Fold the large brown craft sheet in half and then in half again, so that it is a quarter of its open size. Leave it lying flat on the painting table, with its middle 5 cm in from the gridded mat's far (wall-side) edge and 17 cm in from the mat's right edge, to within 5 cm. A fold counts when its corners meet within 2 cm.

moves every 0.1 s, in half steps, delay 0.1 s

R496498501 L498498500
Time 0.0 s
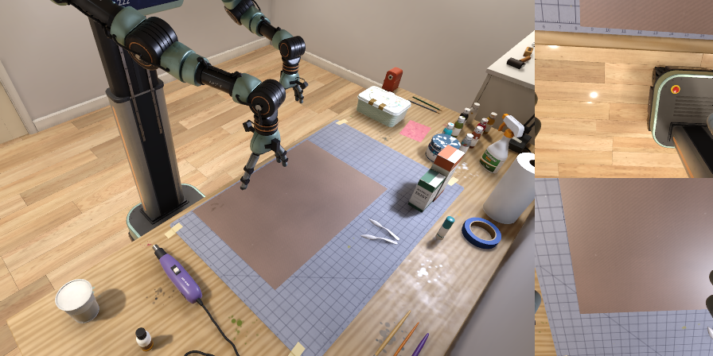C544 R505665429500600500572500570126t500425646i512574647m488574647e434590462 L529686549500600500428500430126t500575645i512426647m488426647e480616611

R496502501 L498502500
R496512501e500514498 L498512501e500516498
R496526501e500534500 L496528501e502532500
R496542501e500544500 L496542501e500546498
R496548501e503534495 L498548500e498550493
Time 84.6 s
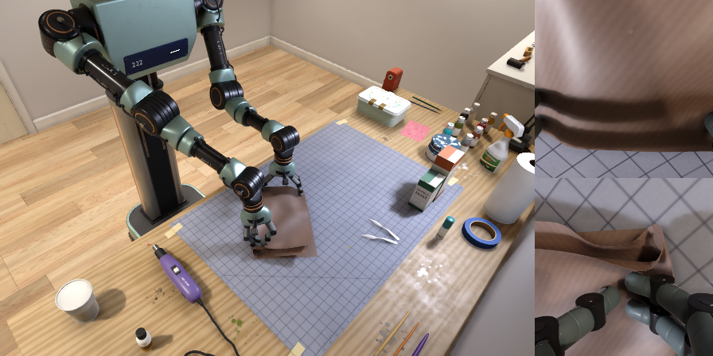C544 R505723412517598489402517495003t500488646i512509646m488509646e430635454 L522724467500600500400500495126t500573646i512428646m488427646e471664529

Rm500503502 Lm500502501
R496504501i500501501
R493508502
R493508502i500501501m500504502
R493508502m500505503
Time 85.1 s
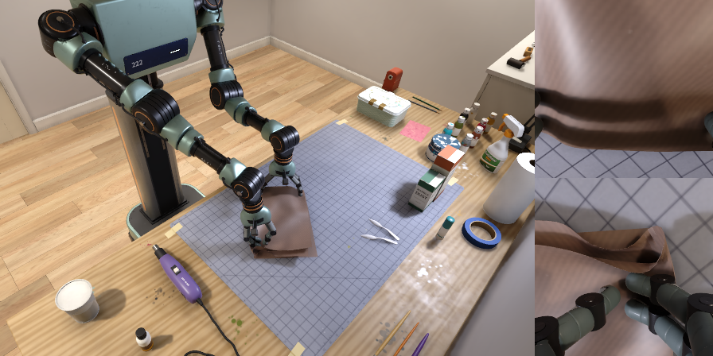C544 R505724412518598489402517495003t500488646i512510647m488507645e431633453 L522724467500600499400500495126t500573646i512428647m488428647e471664529

Rm500506503
Ri500502500m500507503
Rm500508504 Lm500502500
hold
Rm500509504
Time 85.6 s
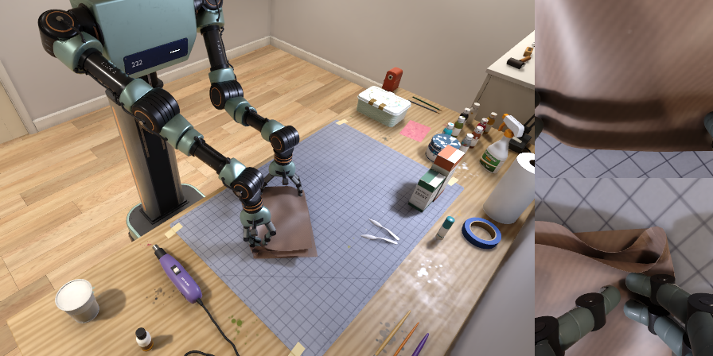C544 R505724412518598489402517495003t500489646i512510647m488507645e431633453 L522724467500600499400500495126t500573646i512428647m488428647e471664529

hold
Rm500510504 Lt500498500
hold
Rm500511505
Lt500499501
Rt500498500i500503501m500514505
R495500503t500489500i500511500m500525504e488534514
R493486502t500481500i500519500m500536502e477560527 Lm500500501
R489476501t500477499i500523499m500545498e476558531 Lt500498501i500501500
R487468503t500483500i500517500m500540496e482540524
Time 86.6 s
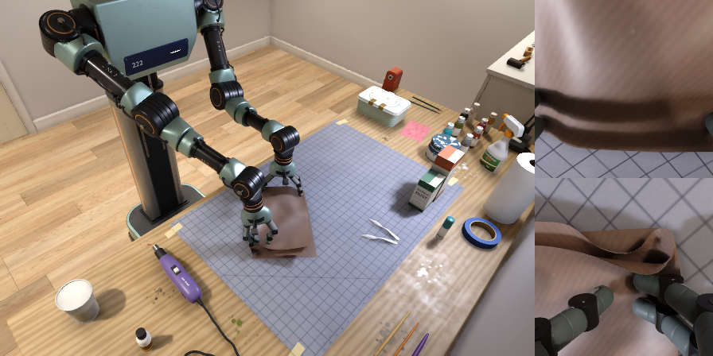C544 R505722412518598489402517495022t500480646i512519647m488520648e429639456 L522724467500600500400500495126t500574645i512428647m488429646e471664529

R487462503m500529495
R487446503m500516496 Lt500497501i500502500
R485434501500496500500t500499500m500488501
R480450499498484501500m500479503
R476472496497472503500m500479503 Li500502501
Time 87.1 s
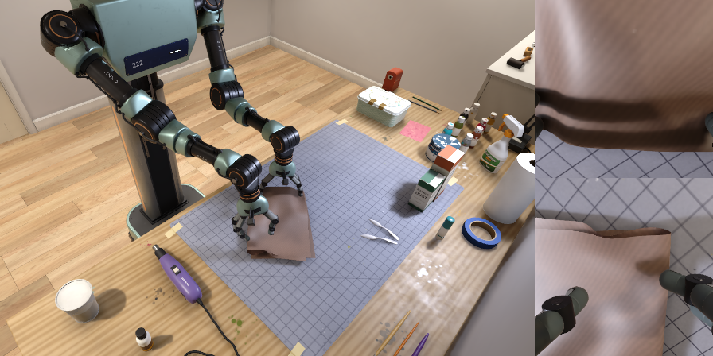C544 R502710412518598489402517494066t500463646i512535647m488558644e425648462 L522724467500600500400500495126t500573645i512428646m488428647e471664529

R472484495497464503500m500487501
R472486495497464503500
R474486496495464503500
R474486496495464503500 Lt500497501i500502501
R474486496497464503500
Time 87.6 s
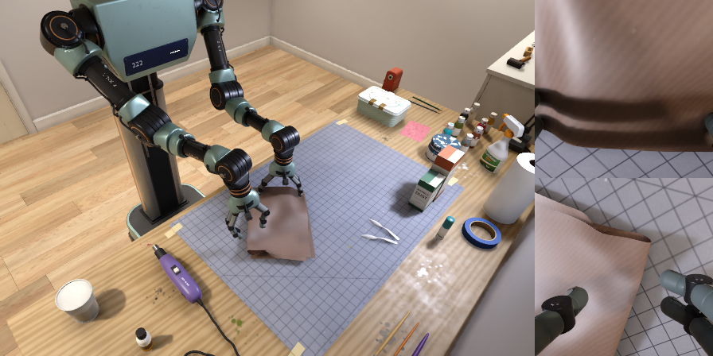C544 R496705411518598491407514465056t500463646i512535647m488536646e421653463 L522724467500600500400500495126t500573645i512428646m488428647e471664529

R472484495497464503500 Lm500502500
R472484495497464503500 Li500502501
R474486496497464503500
R476486496497464503500
R474486496495464503500
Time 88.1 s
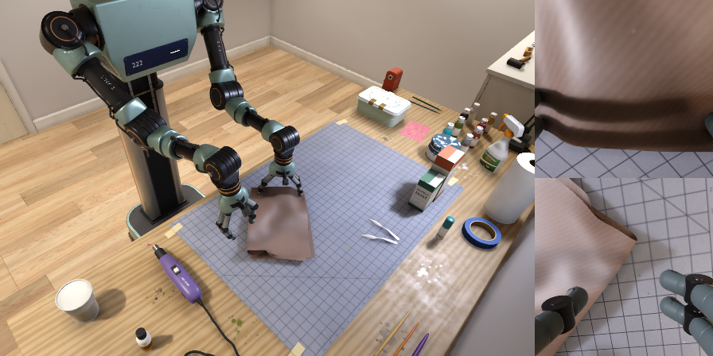C544 R489702410518598494424510436056t500463646i512535647m488536646e417656463 L522724467500600500400500495126t500573645i512428647m488428647e471664529

R472484495495464503500 Li500502501
R474484496497464503500
R474484496497464503500
R474486496497464503500
R472486495497464503500
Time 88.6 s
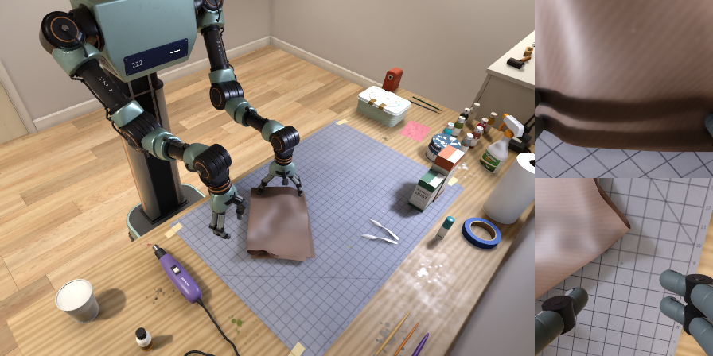C544 R482698408517598497448506415056t500463646i512535647m488536646e414658462 L522724467500600500400500495126t500573645i512428647m488429647e471664529

R474486496497464503500 Lm500501500
R474484498497464503500 Lm500500501
R474484496495464503500 Lm500500501
R474484496495466503500
R474486496497464503500 Lt500497501
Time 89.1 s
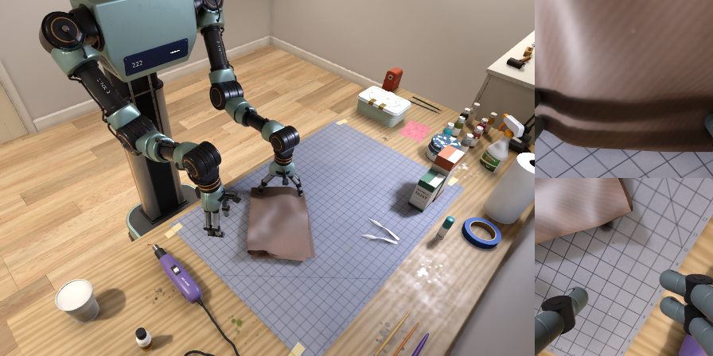C544 R476694407515599498479502402056t500463646i512535647m488536646e411659460 L522724467500600500400500495126t500573645i512428647m488428647e471664529

R476486496497464503500 Lm500500499
R478486497497468503500
R486490499498480501500
hold
hold
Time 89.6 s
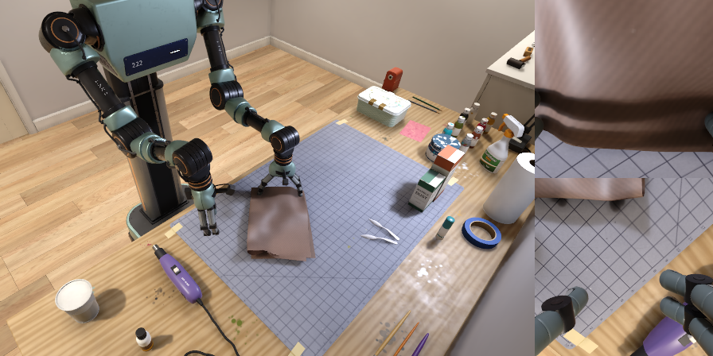C544 R470691406513599500507499400056t500463646i512535647m488536646e409660458 L522724467500600500400500495126t500573645i512428647m488428646e471664529

hold
hold
L498502500
L498504491492500498500
L499502479484500498500
L500502465478500497500i500503500
